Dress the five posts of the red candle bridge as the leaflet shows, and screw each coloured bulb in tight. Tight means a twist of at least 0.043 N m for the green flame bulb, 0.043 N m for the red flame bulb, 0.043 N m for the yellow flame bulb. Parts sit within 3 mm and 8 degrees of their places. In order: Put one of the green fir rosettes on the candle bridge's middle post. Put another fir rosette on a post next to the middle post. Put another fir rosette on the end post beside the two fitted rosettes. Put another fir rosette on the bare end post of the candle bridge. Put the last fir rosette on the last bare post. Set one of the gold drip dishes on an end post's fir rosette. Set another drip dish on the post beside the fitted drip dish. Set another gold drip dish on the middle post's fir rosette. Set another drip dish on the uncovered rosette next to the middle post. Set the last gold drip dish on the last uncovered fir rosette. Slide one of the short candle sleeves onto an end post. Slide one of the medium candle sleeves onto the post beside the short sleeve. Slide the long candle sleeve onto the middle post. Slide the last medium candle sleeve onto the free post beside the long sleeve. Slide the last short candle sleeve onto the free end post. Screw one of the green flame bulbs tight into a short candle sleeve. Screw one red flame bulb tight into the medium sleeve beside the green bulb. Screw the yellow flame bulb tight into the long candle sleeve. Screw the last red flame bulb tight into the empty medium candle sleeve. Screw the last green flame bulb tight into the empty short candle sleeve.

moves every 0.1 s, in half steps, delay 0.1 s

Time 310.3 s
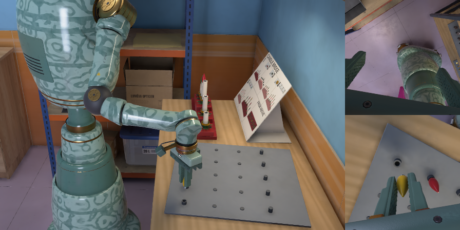C528 R515691499497600499439499579018e445628515 L426650722503600501572499431110e355585730

R516448593501432501500
R517452598501430501500e513486485
R515458600501428501500e523488486
R517460604501426501500e536488484
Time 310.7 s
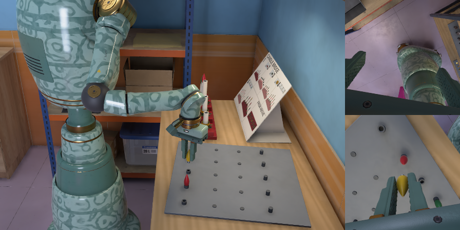C528 R518681518497600498408499540018e447624512 L427650722503600501572499431110e355584730

R516464605501426501500e546488485
R516464605501426501500e556488488
R517466604501424501500e567488491
R518466605501424501500e578490494
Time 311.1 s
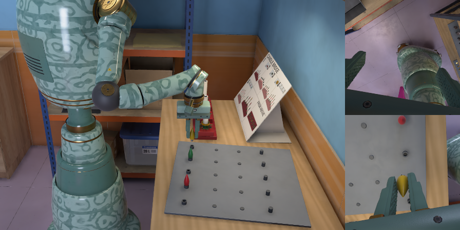C528 R522673540498600496401498487018e458622509 L427650722503600501572499431110e355584730

R518468605501424501500
R516468605501424501500
R514470607503424500500e599486519
R516472608503424500500e602488530
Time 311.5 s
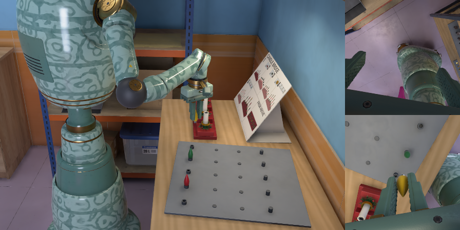C528 R526667562500600496423497437018e478619510 L427650722503600501572499431110e355584730

R516472608501424501500e608484541
R517474607501424501500e608482551
R519476608503424500500e597486563
R519476608503422500500e588496576
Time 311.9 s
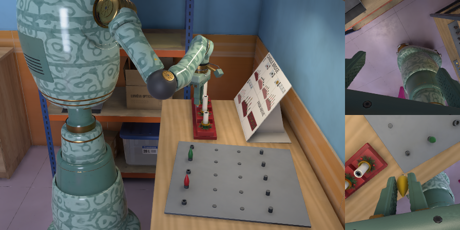C528 R530663581501600496461497408018e495616517 L427650722503600501572499431110e355585730

R519476608503424500500e571510588
R518478605503424500500e556522599
R519478608503424500500e544528607
R517480610503424500500e540518608
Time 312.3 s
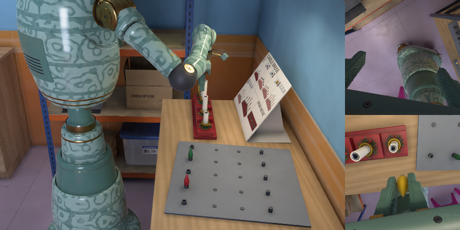C528 R535658607503600498523497403018e514618540 L427650722503600501572499431110e355585730

R517482610503424500500e536506607
R516484608501422499500e531496603
R516490605501424499500e525492601
R517496601503428500500e512500600
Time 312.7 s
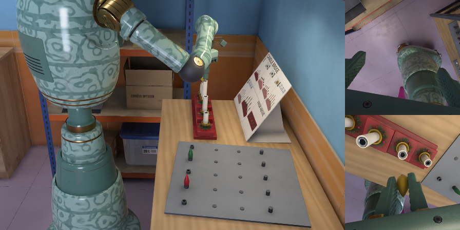C528 R538655630503600499571497430018e521618562 L427650722503600501572499431110e355584730

R516506587503438500500e500504586
R512512570501448499500e493506571
R508518545501466499500e488512546
R503520524501482499500
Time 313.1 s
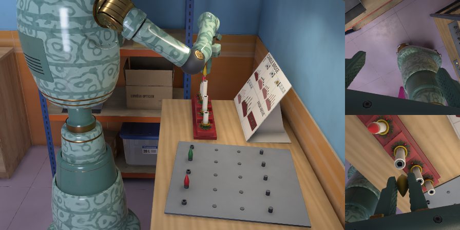C528 R541657645503600501592498460018e520619578 L427650723503600501572499431110e355585730

R500514508
hold
R500500500
hold
R500500500
R501504499
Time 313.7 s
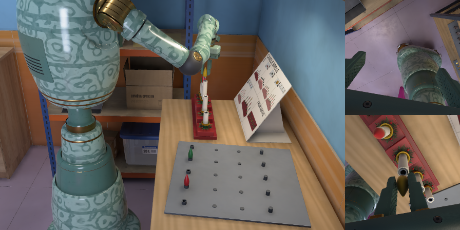C528 R541659646503600501593497463018e519620579 L427650723503600501572499431110e355585730

R503512497
R501520499
R499522499
R499516499
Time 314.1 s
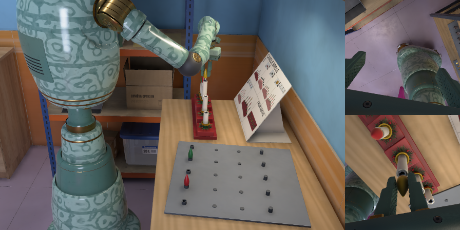C528 R542662646503600501593498463018e518622579 L427650722503600501572499431110e355585730

hold
hold
hold
R500502497500546500500
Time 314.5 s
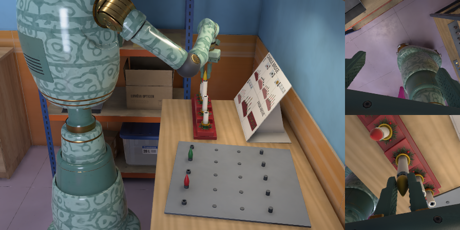C528 R542664646503600501593498463018e518623579 L427650723503600501572498431110e355585730

R500502497500592500500e501496496
R500502497500612500500
R499502499500614500500
R499502499500614500500
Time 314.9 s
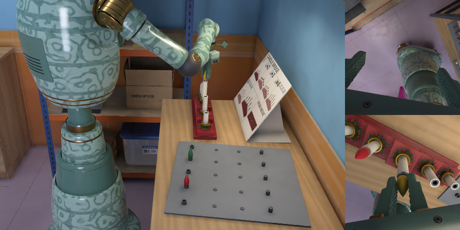C528 R542664645504600499543498410018e519621578 L427650722503600501572499431110e355584730

R499502499500614500500e504496498
R497502500500616500500
R499502501500614500500
R499502501501614501500
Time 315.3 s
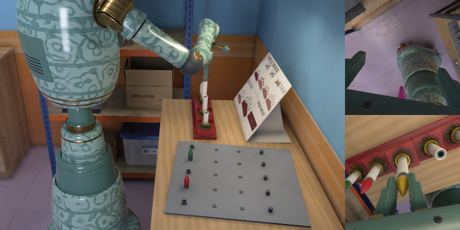C528 R542664644502600497462498407018e520619577 L427650722503600501572499431110e355584730

R497502503501614501500e504496498
R497502503500616500500
R499502504500616500500
R499502504501616501500e503494500
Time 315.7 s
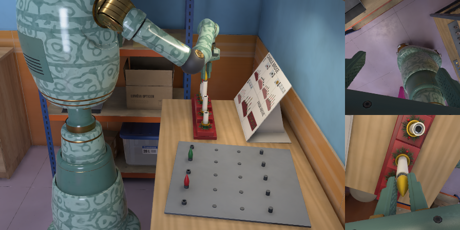C528 R541664644499600496406498466018e522617576 L426650722503600501572499431110e355585730

R500502506503614500500
R500502506501614499500
R502502507500614500500
R503502505501616499500e503496500
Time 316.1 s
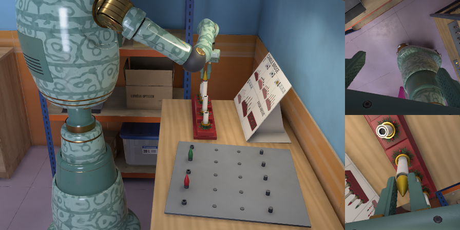C528 R540664644497600498411498546018e523615576 L426650722503600501572499431110e355584730

R503502505501616499500
R503502505503614500500
R503502505503614500500
R502502504501614499500
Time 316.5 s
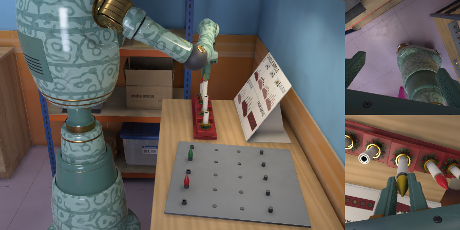C528 R540664645496600501475498597018e524613575 L426650722503600501572499431110e355584730

R502502504501610499500e501498499
R503502503501586499500
R503502503501550499515
R504502501501482499509
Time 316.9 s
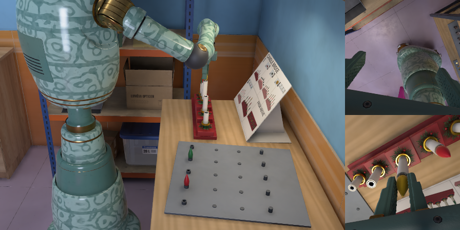C528 R540664646498600502535498594032e525613575 L426650722503600501572498431110e355584730

R501500501501422501500
R499498499501392501500
R499498499500386500500e493512502
R499500499500386500500
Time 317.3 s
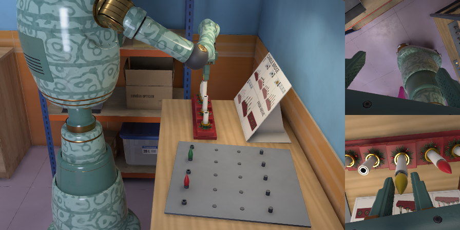C528 R540664646496600501468498595027e524614576 L427650722503600501572499431110e355584730

R500500500500388500500
R501500499500388500500
R500500500501386499500e492512503
R500498500501386499500
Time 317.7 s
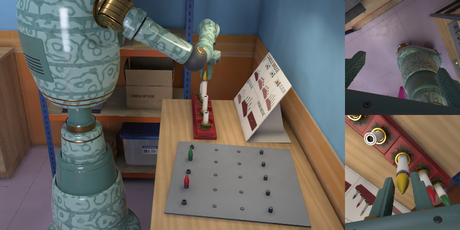C528 R541664645497600499409497541027e523616576 L427650723503600501572499431110e355584730

R499498499500386500500
R499500499499386499500
R500500500500386500500e492512506
R500500500500386500500
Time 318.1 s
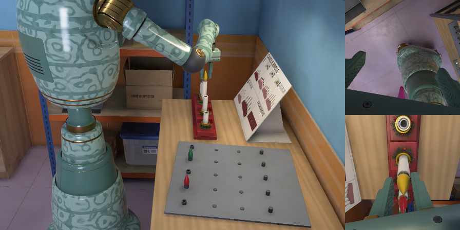C528 R541664645499600497405498468027e522617576 L427650723503600501572499431110e355584730

R499500499500388500500
R500498500500386500500
R500498500500386500500e490512505
R500500500501386499500
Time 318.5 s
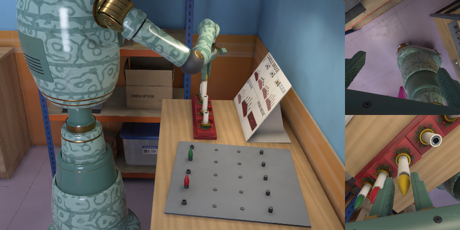C528 R541664645501600497469497405027e520619577 L427650722503600501572499431110e355584730

R499500499501386499500
R500498500500386500500
R500500500500386500500e492510506
R500500500500388500500
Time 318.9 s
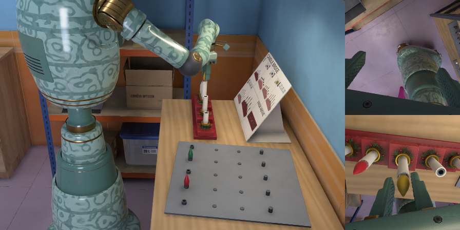C528 R542664645503600499550498414027e519621578 L427650722503600501572499431110e355584730

R497500500500386500500
R499498499501386499500e492510503
R499500499501390499500
R499500499500408500500
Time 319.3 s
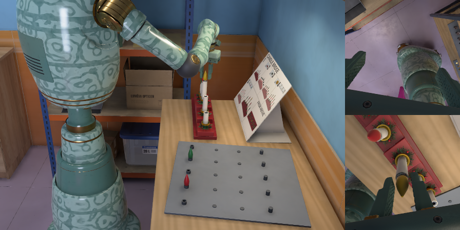C528 R542664646503600503598498478027e517623579 L427650722503600501572499431110e355584730

R500500500500434500500
R501498499500464500500
R500498497500488500500
R499498499500498500500
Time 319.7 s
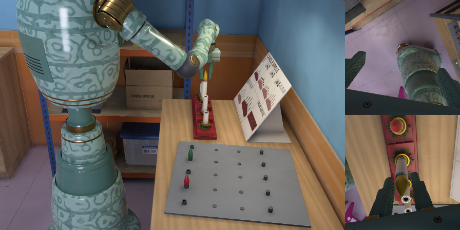C528 R541664646502600503599498510027e517623579 L427650723503600501572499431110e355584730

R500500500500500500488
R500500500
hold
R501500499500500500494
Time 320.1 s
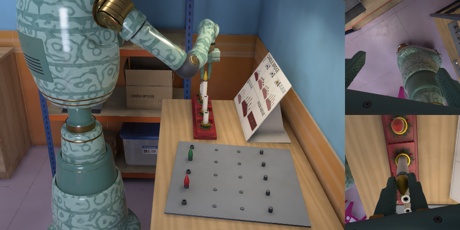C528 R541664646502600503599498510018e517623579 L426650722503600501572498431110e355584730

hold
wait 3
R503500500500548500500e499500501
R503500500500594500500
R501500499500612500500
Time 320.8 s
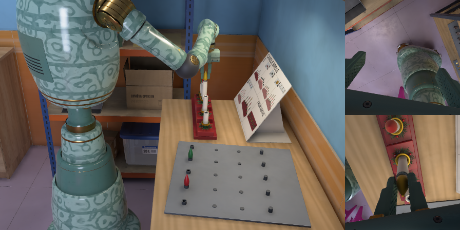C528 R541664646503600502598498478018e517623579 L426650722503600501572498431110e355584730

R501500499500614500500
R501500499500614500500e504496498
R500500500500614500500
R500500500500614500500
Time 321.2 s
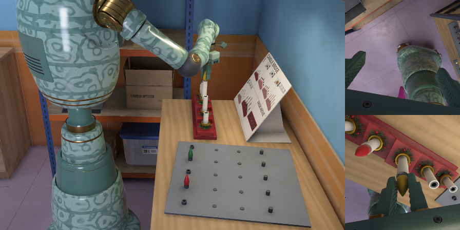C528 R542664645504600499549498413018e518622578 L427650722503600501572499431110e355584730

R500500500500614500500
R500500500500614500500e504494498
R499500501500614500500
R499500501500614500500
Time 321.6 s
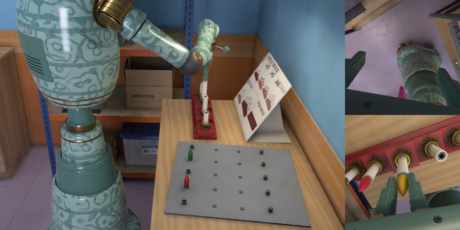C528 R541664644502600497467497406018e520620577 L427650722503600501572499431110e355584730

R500500503500612500500
R500500503500612500500e504496498
R500500503501614499500
R500500503501614499500
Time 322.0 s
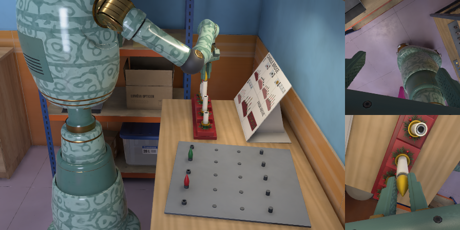C528 R541664644499600496408498461018e521618576 L426650722503600501572499431110e355585730

R500500503500612500500
R502500504500614500500e503496500
R502500504501614499500
R502500504501614499500
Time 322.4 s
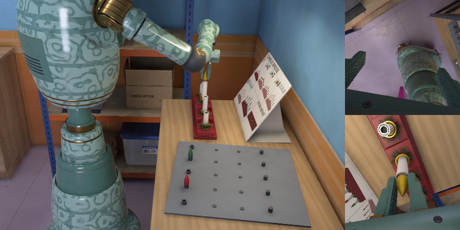C528 R540664645496600498409498542018e522616576 L426650722503600501572499431110e355585730

R503500503501614499500
R503500503501614499500e503494497
R503500503501614499500
R503500503501614499500
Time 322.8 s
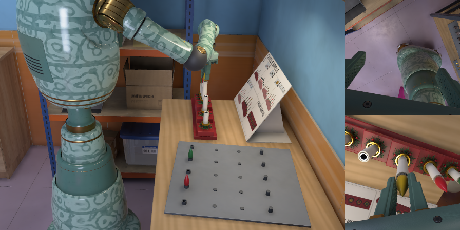C528 R540664645496600501470498595018e524614575 L426650722503600501572498431110e355584730

R503500503501610499500
R503500503500594500500
R503500503500562500514e500500500
R501500501501494499509
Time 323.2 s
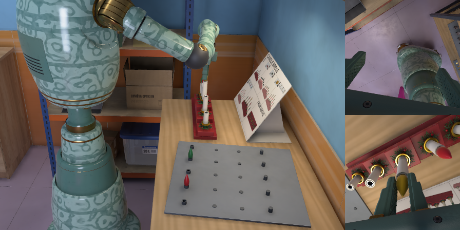C528 R540664646497600503535498594018e525613575 L426650722503600501572499431110e355584730

R501500501501426499500
R500500500500392500500
R499498499500386500500e492512503
R499498499500386500500
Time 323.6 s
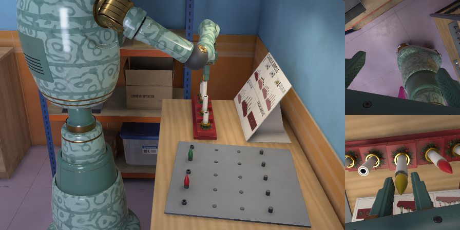C528 R540664646496600501470498595027e524614576 L427650723503600501572499431110e355584730

R500500500500386500500
R501500499500386500500
R500500500500386500500
R499500499500386500500e492512503
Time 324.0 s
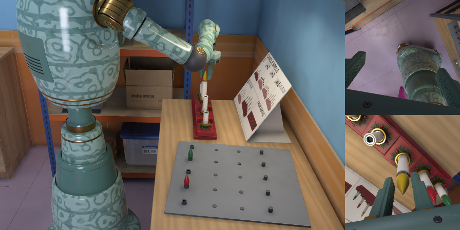C528 R541665645496600498409498541027e523616576 L427650723503600501572499431110e355584730

R499498499500386500500
R500498500501386499500
R500500500501388499500
R499500499500388500500e492512503
